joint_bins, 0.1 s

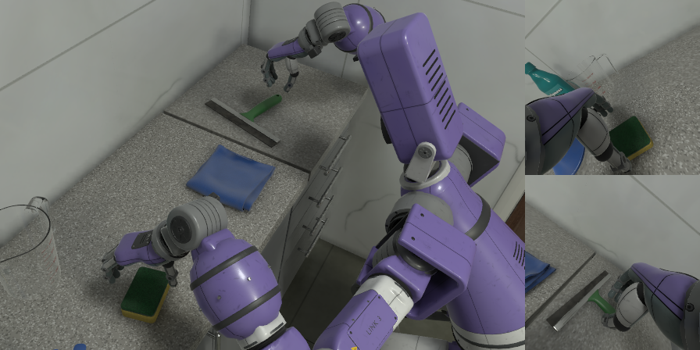R joints 150 49 -74 108 -100 96 -123, 560 -168 137, 0 0 -100, 100 0 0, 31, tips 15 24 124, 21 70 125, 4 70 125, -12 70 122. L joints 146 84 -77 106 77 -86 34, 522 437 80, 0 0 -100, -97 -26 0, 88, tips 15 5 124, 21 -98 125, 4 -98 125, -12 -99 122. Torso joints 178. Camera 150 828 847, 28 -66 -69, -88 -46 8

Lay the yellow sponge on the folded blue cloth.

128 128 128 128 128 128 128 82 128 128 128 128 128 128 128 128 128 128 128 128 123 131 126 132 125 135 131 233 128 128 128 128 128 128 128 128 128 128 128 128 128
